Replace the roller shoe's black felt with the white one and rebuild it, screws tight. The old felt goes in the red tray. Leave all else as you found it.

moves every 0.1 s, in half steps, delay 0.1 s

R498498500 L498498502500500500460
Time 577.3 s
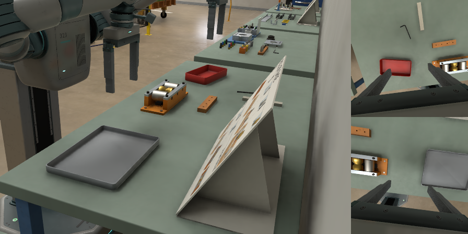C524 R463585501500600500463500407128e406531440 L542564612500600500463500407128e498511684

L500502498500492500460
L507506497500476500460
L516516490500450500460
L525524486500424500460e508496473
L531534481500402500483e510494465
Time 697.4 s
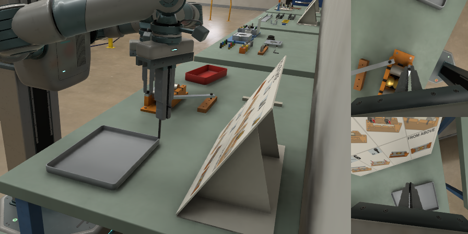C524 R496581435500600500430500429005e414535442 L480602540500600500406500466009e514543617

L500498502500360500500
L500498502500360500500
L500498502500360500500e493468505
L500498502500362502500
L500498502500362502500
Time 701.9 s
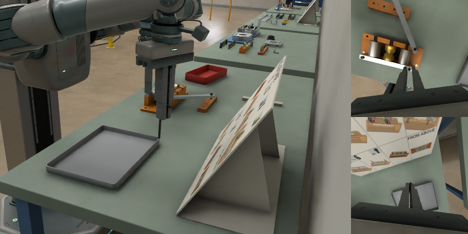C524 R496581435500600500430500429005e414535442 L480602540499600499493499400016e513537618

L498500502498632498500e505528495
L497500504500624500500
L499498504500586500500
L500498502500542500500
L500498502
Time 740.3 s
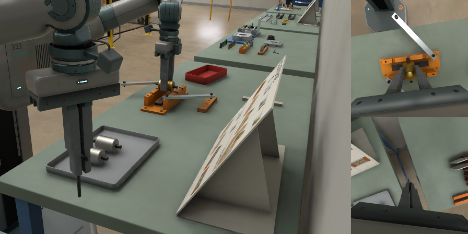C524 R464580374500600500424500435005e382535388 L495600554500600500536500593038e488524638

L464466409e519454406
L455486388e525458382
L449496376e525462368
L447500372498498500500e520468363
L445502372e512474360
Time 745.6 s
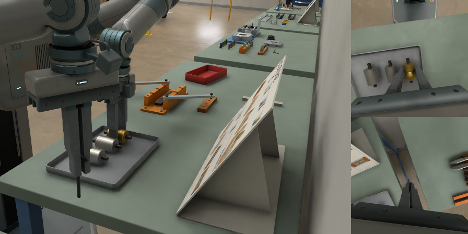C524 R464581374500600500424500435005e382535388 L464614470500600500535500594038e487520549

L499498504500500500507
hold
hold
hold
hold
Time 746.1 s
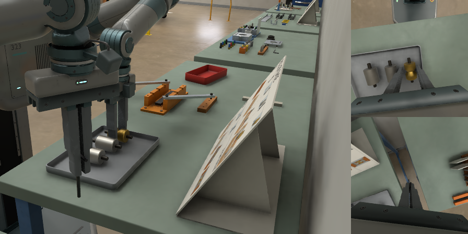C524 R464581374500600500424500435005e382535388 L464614471500600500535500594045e487520549

hold
hold
L498490502
L498480502
L498460502
L501442504
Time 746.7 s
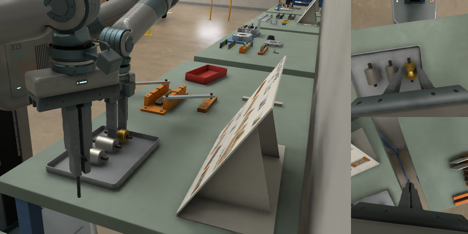C524 R464581374500600500424500435005e382535388 L464612471500600500535500594045e487519549

L504428513500506498500
L509426530500514498500
L521440560500532500500
L534460591500546500500
L544480616500560500500
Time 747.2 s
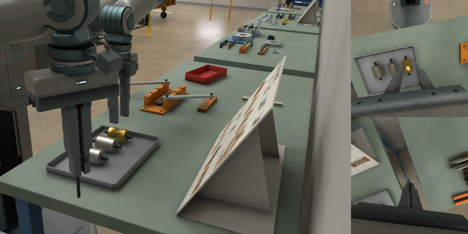C524 R463581374500600500424500435005e382535388 L466598477500600500546500589045e489513561

L550492631500568500484
L551498638500572500500e541530636
L551500638502574500500e533534639
L551500638502574500500e524538640
L551500638502574500500e516544642
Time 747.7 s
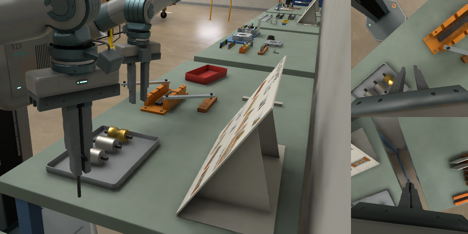C524 R464581374500600500424500435005e382535388 L477596506501600499585500552029e497519593

L553500640502574500500e508550643
L551500640502574500500e497552643
L551500640502574498500e486548640
L551500636502572498500
L547506623502564498500
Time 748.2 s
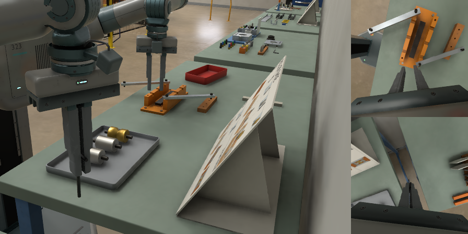C524 R464581374500600500424500435005e382535388 L488597534500600499600500502029e496528620

L538514603502554500500
L525518571502538500500
L514518541502522500500
L505512517
hold
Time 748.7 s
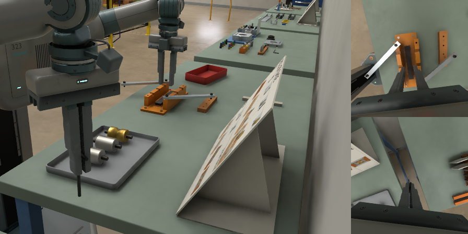C524 R464580374500600500424500435005e382535388 L496600555500600499593500464029e491538641

L500500502
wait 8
L498498500
hold
hold
hold
L498508500
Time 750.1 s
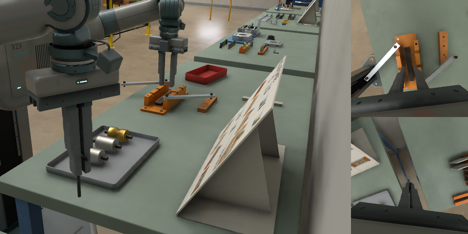C524 R464581374500600500424500435005e382535388 L496600556500600500593500464029e491538641

L498518500500502500500
L498534502
L498546502e505514497
L498550502e505514497
L498544500e507518495
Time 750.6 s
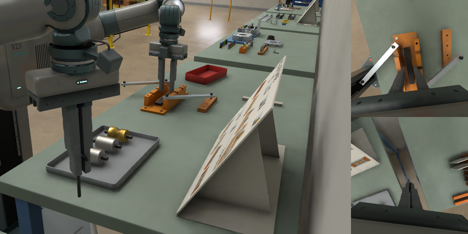C524 R464581374500600500424500435005e382535388 L496608556500600500593500463029e492541641

L498530500
L498520502
hold
hold
hold
